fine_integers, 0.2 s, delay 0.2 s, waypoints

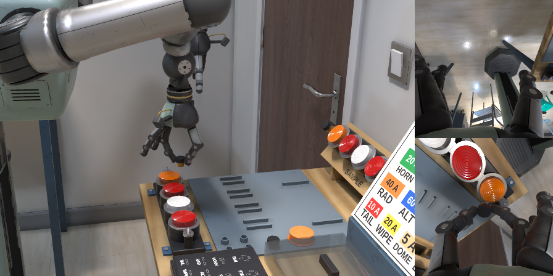R 375 -35 101, 0 0 -100, -83 56 -1, 21, tips 0 -20 145, 23 91 138, 0 19 147, -23 91 138. L 447 319 193, 0 0 -100, 0 -100 0, 126, tips 0 76 145, 23 -100 131, 0 -74 147, -23 -100 131. Base. Camera 305 -1280 646, 10 92 -37, 99 -11 1
37510,-3527,10132,-14756,27726,-94,2092,0,-1968,14525,2303,9110,13761,0,1893,14653,-2303,9070,13773,44654,31886,19347,-31416,-5,34,12610,0,7555,14499,2303,-10019,13136,0,-7406,14654,-2303,-10019,13136,0,0,0

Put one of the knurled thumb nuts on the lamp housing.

34175,613,9324,-14826,27715,2,698,0,-1626,14361,2303,9119,13753,0,1342,14500,-2303,9078,13765,44718,31844,19370,-31409,-6,19,12610,0,7575,14486,2303,-10341,12816,0,-7407,14654,-2303,-10341,12817,-77,63,4
